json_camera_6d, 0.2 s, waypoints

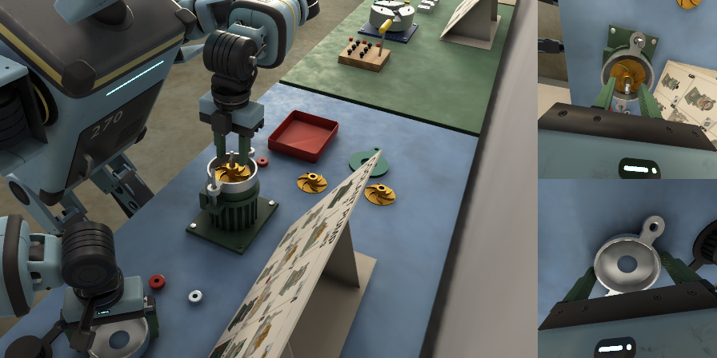R -252 263 748, -3 76 65, -97 12 -19, 110. L -72 -47 877, -4 76 65, 89 33 -33, 40. Base. Camera 707, 3 -76 -65
{"right": {"position": [-0.252, 0.263, 0.748], "rotation": [0.223, 0.634, -0.741, -0.974, 0.124, -0.187], "gripper": 0.110}, "left": {"position": [-0.072, -0.047, 0.877], "rotation": [0.462, -0.563, 0.686, 0.886, 0.328, -0.327], "gripper": 0.040}, "base": [0.000, 0.000, 0.000]}

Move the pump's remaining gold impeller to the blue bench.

{"right": {"position": [-0.252, 0.258, 0.744], "rotation": [0.236, 0.633, -0.738, -0.971, 0.134, -0.196], "gripper": 0.110}, "left": {"position": [-0.072, -0.032, 0.889], "rotation": [0.453, -0.561, 0.693, 0.891, 0.322, -0.321], "gripper": 0.040}, "base": [0.000, 0.000, 0.000]}
